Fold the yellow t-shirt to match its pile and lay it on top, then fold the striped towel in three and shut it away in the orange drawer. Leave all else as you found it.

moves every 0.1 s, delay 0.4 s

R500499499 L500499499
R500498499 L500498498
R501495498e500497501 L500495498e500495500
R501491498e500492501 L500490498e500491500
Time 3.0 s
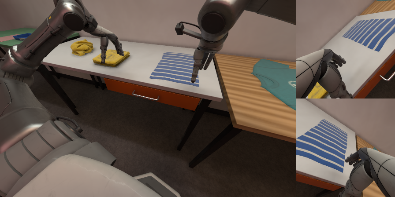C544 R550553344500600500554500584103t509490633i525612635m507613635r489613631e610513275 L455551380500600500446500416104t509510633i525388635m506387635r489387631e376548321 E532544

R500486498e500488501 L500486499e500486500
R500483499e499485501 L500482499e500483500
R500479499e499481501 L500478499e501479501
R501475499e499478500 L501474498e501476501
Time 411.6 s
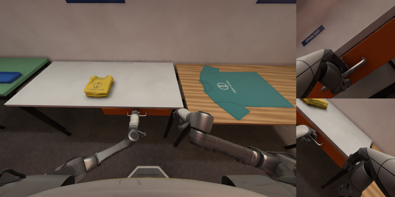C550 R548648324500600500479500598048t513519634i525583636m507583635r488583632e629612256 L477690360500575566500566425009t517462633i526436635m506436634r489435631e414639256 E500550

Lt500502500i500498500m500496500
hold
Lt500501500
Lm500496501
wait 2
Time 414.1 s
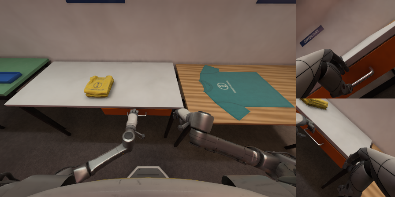C550 R548648324500600500479500598048t513519634i525583636m507583635r488583632e629612256 L476674349501581559498559419036t514475634i525423635m506423635r489422631e406638245 E500550

L489481488491502501500t500502500i500498500
L489482488491502501500t500502500i500498500m500498500r500498500e482489508
L489482488490503501500t500502500m500498500e481488511
L488483488490503502500t500502500i500498500m500498500r500498500e481488512
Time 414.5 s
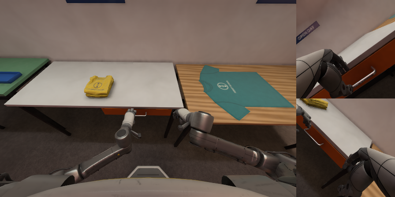C550 R548647324500600500479500598048t513519634i525583636m507583635r488583632e629612256 L473667343503587549495549413040t514477634i525421635m506421635r489420631e400636243 E500550

L487483488489503502500t500502500m500498500
L487483488489503502500t500502500i500498500m500498500r500498500
L486483489489504502500t500502500i500498500r500498500
L485484489489504502500t500502500i500498500m500498500r500498500
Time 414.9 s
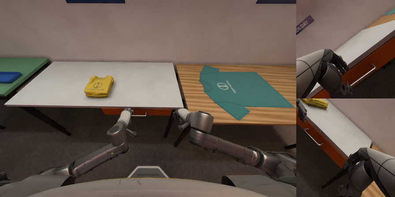C550 R548648324500600500479500598048t513519634i525583636m507583635r488583632e629612256 L468660338503593536492536407045t514480634i525419635m506419635r489418631e393632245 E500550

L484484490489504501500t500502500i500498500r500498500
L484486489489503501500t500502500i500498500m500498500r500498500
L485487490491503502500
L488489492492503502500t500502500
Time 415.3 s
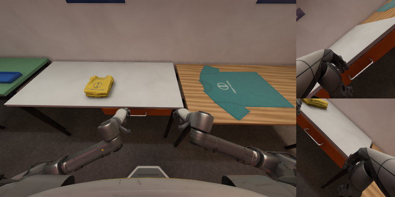C550 R548647324500600500479500598048t513519634i525583636m507583635r488583632e629612256 L463653332502598521486521403049t513482634i525417635m506416635r489416631e385626249 E500550

L490492494494502501500i500499500m500499500r500499500
L494494496496501501500
L497497498
hold
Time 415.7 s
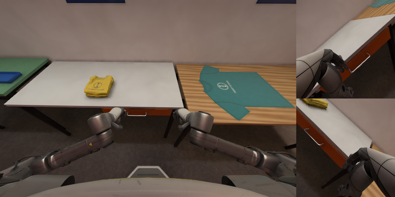C550 R548647324500600500479500598048t513519634i525583636m507583635r488583632e629612256 L456648327501600507481507402053t513484634i525414635m506414636r489414631e378619253 E500550

hold
L500499499
hold
hold
